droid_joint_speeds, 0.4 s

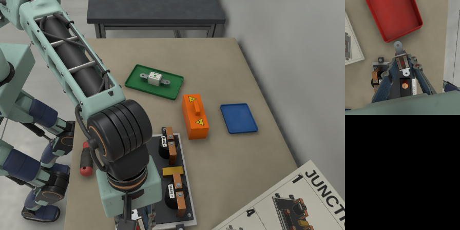R joints 27 49 -28 58 18 66 20, 535 -461 106, 9 -18 -98, -94 -34 -2, 31. Torso joints 296. Camera 555 -620 674, 7 63 -77, 100 0 9

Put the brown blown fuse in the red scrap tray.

[0.30, 0.29, 0.08, -0.52, 0.02, -0.07, -0.30, 1.00, 0.000]
